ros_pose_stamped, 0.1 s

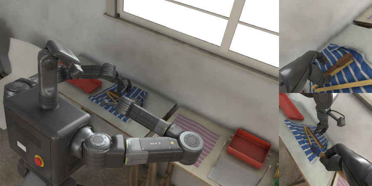R 420 -101 874, 18 3 -98, 91 37 17, 0, tips 30 50 120, 24 59 127, 7 44 122, -10 43 56, -22 42 51. L 563 50 833, 0 0 -100, -100 8 0, 40, tips 15 -20 124, 24 -74 125, 7 -74 125, -10 -40 66, -21 -39 59. Base. Camera -319 -608 1757, 65 41 -64, 58 -81 7
right_pose: {position: {x: 0.4196, y: -0.1011, z: 0.8736}, orientation: {x: 0.556, y: 0.827, z: 0.060, w: 0.066}}
right_gripper: {position: 0.0000}
right_thumb: {thumb_x: 0.0300, thumb_y: 0.0498, thumb_z: 0.1203}
right_index: {index_x: 0.0237, index_y: 0.0592, index_z: 0.1270}
right_middle: {middle_x: 0.0065, middle_y: 0.0441, middle_z: 0.1217}
right_ring: {ring_x: -0.0099, ring_y: 0.0431, ring_z: 0.0559}
right_little: {little_x: -0.0220, little_y: 0.0422, little_z: 0.0511}
left_pose: {position: {x: 0.5630, y: 0.0501, z: 0.8326}, orientation: {x: -0.678, y: 0.735, z: -0.002, w: 0.001}}
left_gripper: {position: 0.0397}
left_thumb: {thumb_x: 0.0146, thumb_y: -0.0196, thumb_z: 0.1242}
left_index: {index_x: 0.0237, index_y: -0.0742, index_z: 0.1252}
left_middle: {middle_x: 0.0065, middle_y: -0.0743, middle_z: 0.1253}
left_ring: {ring_x: -0.0096, ring_y: -0.0400, ring_z: 0.0664}
left_little: {little_x: -0.0215, little_y: -0.0395, little_z: 0.0593}
base: {forward: 0.0000, left: 0.0000, turn_left: 0.000}

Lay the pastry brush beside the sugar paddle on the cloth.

right_pose: {position: {x: 0.4197, y: -0.1008, z: 0.8736}, orientation: {x: 0.556, y: 0.826, z: 0.060, w: 0.066}}
right_thumb: {thumb_x: 0.0182, thumb_y: 0.0797, thumb_z: 0.1012}
right_index: {index_x: 0.0186, index_y: 0.0329, index_z: 0.1149}
right_middle: {middle_x: 0.0055, middle_y: 0.0394, middle_z: 0.1185}
right_ring: {ring_x: -0.0100, ring_y: 0.0430, ring_z: 0.0568}
right_little: {little_x: -0.0209, little_y: 0.0415, little_z: 0.0513}
left_pose: {position: {x: 0.5625, y: 0.0506, z: 0.8345}, orientation: {x: -0.678, y: 0.735, z: -0.001, w: 0.000}}
left_gripper: {position: 0.0395}
left_thumb: {thumb_x: 0.0147, thumb_y: -0.0194, thumb_z: 0.1243}
left_middle: {middle_x: 0.0065, middle_y: -0.0744, middle_z: 0.1253}
left_ring: {ring_x: -0.0096, ring_y: -0.0400, ring_z: 0.0665}
left_little: {little_x: -0.0213, little_y: -0.0394, little_z: 0.0586}
base: {forward: 0.0000, left: -0.0001, turn_left: 0.000}
